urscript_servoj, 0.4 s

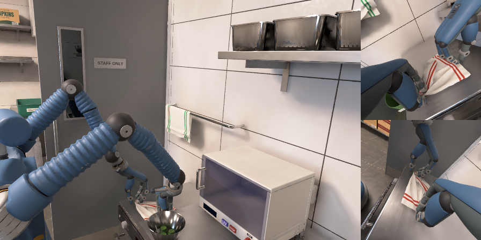R joints 128 0 6 88 42 -38 -106, 693 -126 27, -3 -10 -99, 25 96 -10, 3, tips 27 60 198, 37 87 199, 7 90 199, -22 91 194. L joints 141 -3 18 118 48 16 -36, 632 96 38, -7 -8 -99, -100 1 7, 27, tips 26 -49 198, 37 -101 199, 7 -101 199, -22 -101 194. Torso joints 89. Camera 90 -1157 859, 54 81 -23, 84 -54 4
servoj([2.2406, 0.0071, 0.1125, 1.5375, 0.7327, -0.6640, -1.8431]) # right
rq_move(251) # right
set_thumb([0.027, 0.060, 0.198]) # right
set_index([0.037, 0.087, 0.199]) # right
set_middle([0.007, 0.090, 0.199]) # right
set_ring([-0.022, 0.091, 0.194]) # right
servoj([2.4543, -0.0527, 0.3114, 2.0609, 0.8370, 0.2842, -0.6342]) # left
rq_move(211) # left
set_thumb([0.026, -0.049, 0.198]) # left
set_index([0.037, -0.101, 0.199]) # left
set_middle([0.007, -0.101, 0.199]) # left
set_ring([-0.022, -0.101, 0.194]) # left
set_torso([0.089])

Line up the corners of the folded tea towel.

servoj([2.2387, 0.0059, 0.1126, 1.5387, 0.7327, -0.6593, -1.8448]) # right
rq_move(247) # right
set_thumb([0.026, 0.060, 0.198]) # right
set_index([0.037, 0.093, 0.201]) # right
servoj([2.5088, -0.1111, 0.2763, 2.0619, 0.8794, 0.2317, -0.6457]) # left
set_index([0.037, -0.102, 0.200]) # left
